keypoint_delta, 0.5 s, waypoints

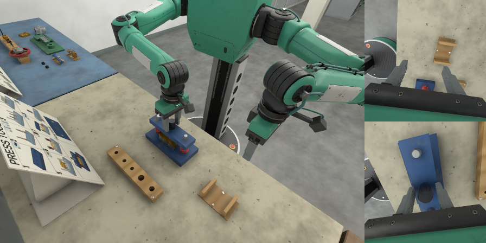R -10 515 511, 0 100 0, -71 0 -70, 43. L 223 419 341, 0 100 0, -69 0 -72, 72. Camera 631, 4 70 72, 100 -6 0

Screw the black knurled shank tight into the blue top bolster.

R500500500490500508510500491 L500500500500500500500500500
